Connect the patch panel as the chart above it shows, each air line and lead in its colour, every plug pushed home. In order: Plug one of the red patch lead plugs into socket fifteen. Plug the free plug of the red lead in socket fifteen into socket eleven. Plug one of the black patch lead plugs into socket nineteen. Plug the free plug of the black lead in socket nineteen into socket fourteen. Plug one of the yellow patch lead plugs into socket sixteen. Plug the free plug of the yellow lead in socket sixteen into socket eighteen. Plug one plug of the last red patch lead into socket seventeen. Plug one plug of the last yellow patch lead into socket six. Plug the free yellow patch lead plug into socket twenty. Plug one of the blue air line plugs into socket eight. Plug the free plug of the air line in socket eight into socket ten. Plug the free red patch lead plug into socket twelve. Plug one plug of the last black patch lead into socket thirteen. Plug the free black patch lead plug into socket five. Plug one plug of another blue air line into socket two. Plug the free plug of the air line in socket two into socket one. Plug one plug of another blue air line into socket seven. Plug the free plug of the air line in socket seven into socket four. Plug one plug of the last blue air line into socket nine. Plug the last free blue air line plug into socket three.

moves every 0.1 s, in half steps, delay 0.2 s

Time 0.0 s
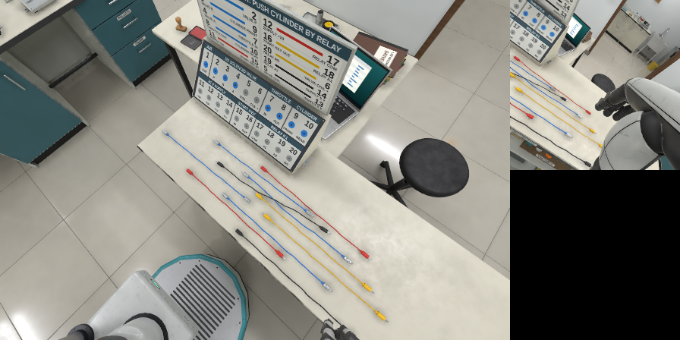C569 R515635200500600500565500576136t521485675i530648677m506649678r482650673l460647646e396581186

hold
Ri499500500m500497500
Ri497500500m500473498r500485502l500497502
Ri494500500m501438479r501441491l502469509
Ri493500499m502424446r502417458l509424494
Rm503446440r503431425l510415454
Rm502478458r502470435l506447436
Rl501487453
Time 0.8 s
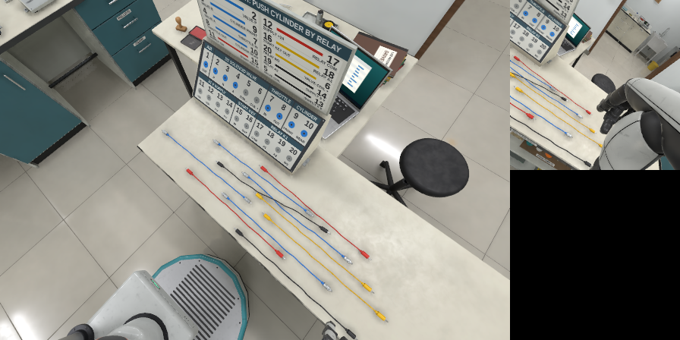C569 R515635200500600500565500576110t521484675i524647677m507584653r483587660l464607655e396581186

Rm500499491r501500492l500501479
Rm500500494r501500498
Rl501501496 B501503500
Rr500500499l501501498 B503510500
Rm500500499 B507520500
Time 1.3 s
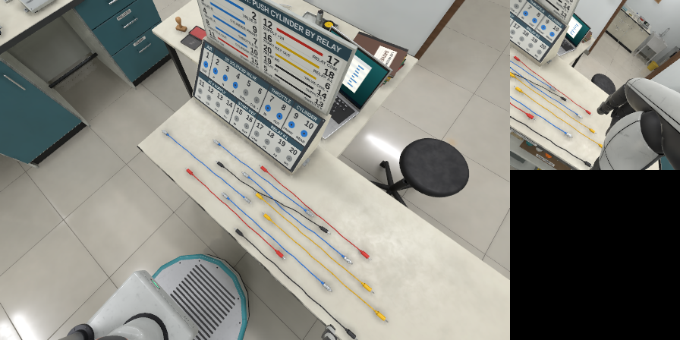C569 R515635200500600500565500576097t521484675i522643678m509562607r486557595l469555587e395581186

B510531500
B513540500
R497498503 B515547500
B518553500
B519557500
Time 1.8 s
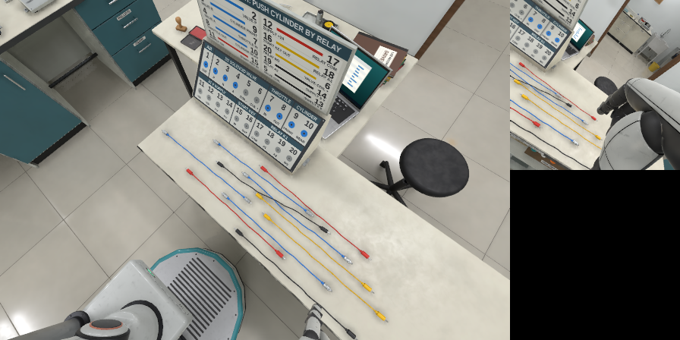C569 R506635214500600500565500576097t521484675i522643678m509562605r486557594l470556585e385581202

B520561500
B520564500
B520564500
B520561500
B519558500
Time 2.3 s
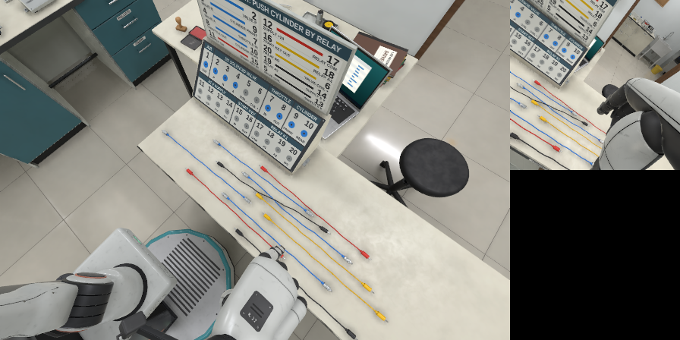C569 R490635240500600500565500576097t521484675i522643678m509562605r486557594l470556585e371581226

B517553500
B515546500
B513538500
B510529500
B506520500
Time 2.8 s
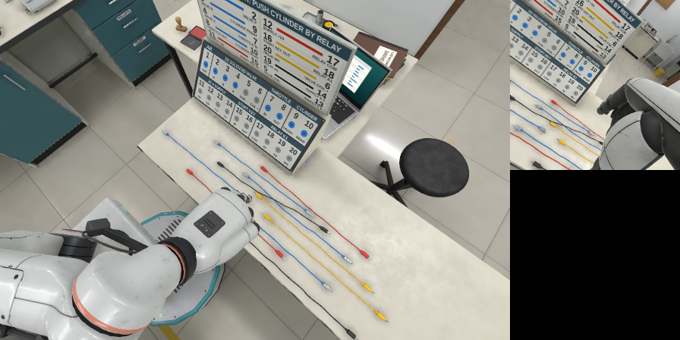C569 R472635270500600500565500576097t521484675i522643678m509562605r486557594l470556585e352581256

B503509500
hold
hold
hold
hold
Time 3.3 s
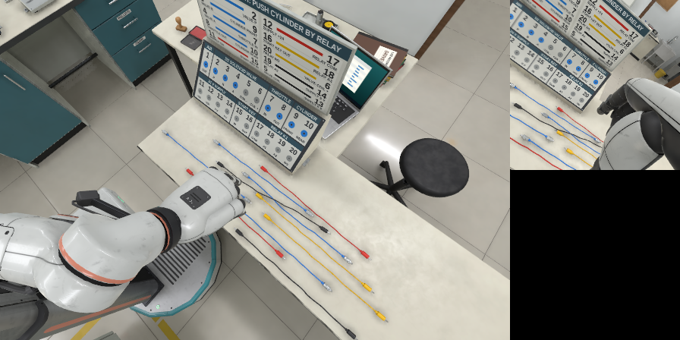C569 R468635276500600500565500576097t521484675i522643678m509562605r486557594l470556585e349581261

hold
R500494500
R500480500e500482500
R498464501e500464500
R498450501e500456500
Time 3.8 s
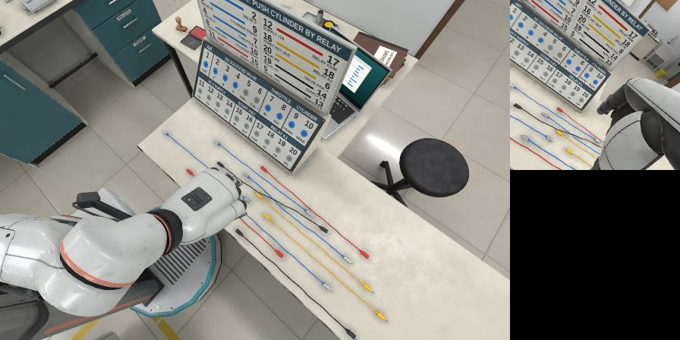C569 R468633276500600500565500576097t521484675i522643678m509562605r486557594l470556585e349580261

R500450500e500458500
R500454500e502460499
R500460500e500460500
R498460501e500460500
R498464501e500460500
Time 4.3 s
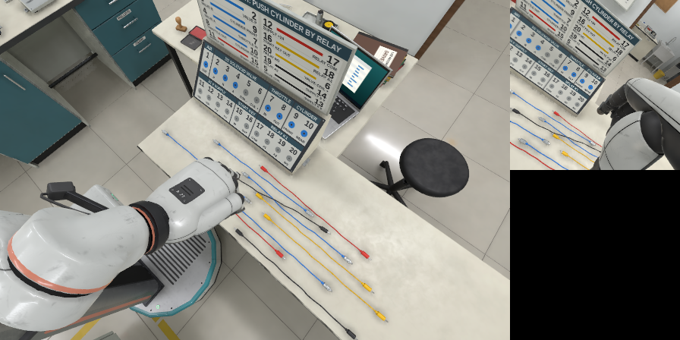C569 R468621276500600500565500576097t521484675i522643678m509562605r486557594l470556585e349568261

R498474501e498462501
hold
hold
hold
hold
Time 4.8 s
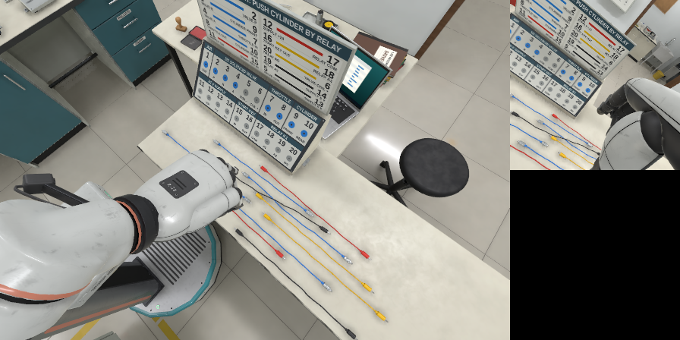C569 R468616276500600500565500576097t521484675i522643678m509562605r486557594l470556585e349561261

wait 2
R499500498
R500504496498502501500
R501510491494504502500
R502516489493506503500
R503518486491508504500
R505522481488508502500
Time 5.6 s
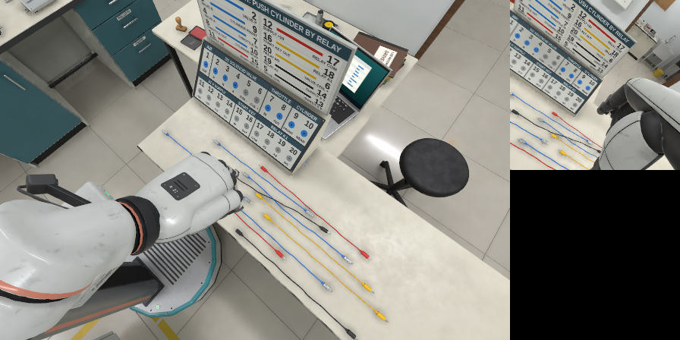C569 R468617274499600497566503575097t521484675i522643678m509562605r486557594l470556585e349561261

R506526476485510501500
R506528472484512502500
R507528469484512502500
R509530467481512501500
R512532463478514500500
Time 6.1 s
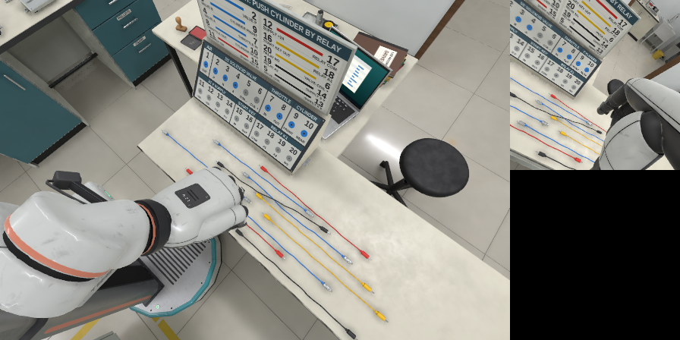C569 R470624267495599485573514567097t521484675i522643678m509562605r486557594l470556585e350561261

R513530463477516496500
R517528459474514495500
R519524461474512493500
R523522459472512489500
R526518462473512487500
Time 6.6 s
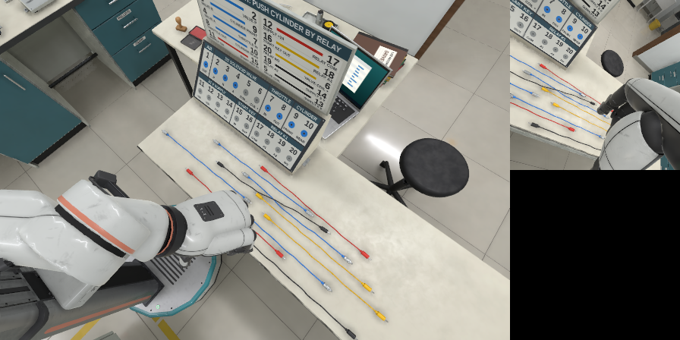C569 R474632255492594466581526552097t521484675i522643678m509562605r486557594l470556585e352561261

R529514465473510485500
R535510469471506481500
R539504479474502478500
R543500488476500477500
R546496497477496474500
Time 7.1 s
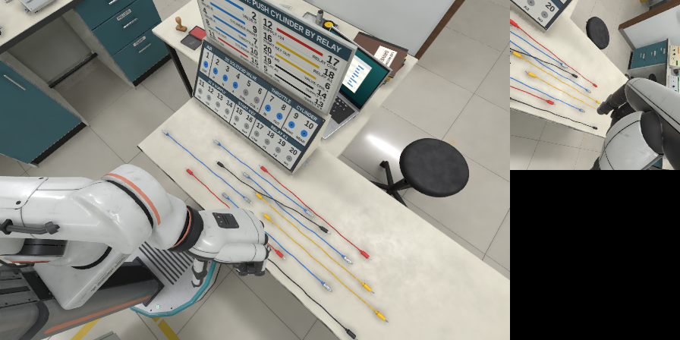C569 R483636244499583445589526537097t521484675i522643678m509562605r486557594l470556585e353561261

R547496512481490473500
R548496524485486472500
R547498538487482473500
R545502551493480475500
R540508560500478478500
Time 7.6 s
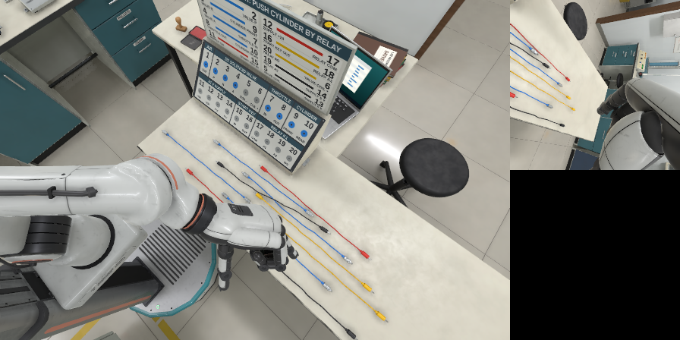C569 R497635246521570432591511539097t521484675i522643678m509562605r486557594l470556585e355561261

R537516567505476481500
R530524572511478485500
R522532573519480488500
R515540572526482494500
R509546569532486499500
